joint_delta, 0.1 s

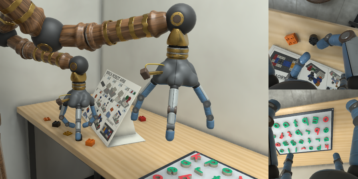R joints -73 50 77 95 -50 -103 -103, 630 26 269, 0 0 -100, 0 100 0, 195, tips 0 -110 179, 109 0 179, 0 109 179, -109 0 179. L joints -32 -50 25 128 19 -81 33, 219 351 63, 0 0 -100, -94 -34 0, 30, tips 0 25 163, 146 0 157, 0 -24 163, -146 0 157. Torso joints 584. Base. Camera 635 -711 540, -16 96 -25, 98 17 5

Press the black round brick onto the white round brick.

Rt500500500m500500500 L501500500498500502500501t500500500i500500500m500500500r500500500 B500500500
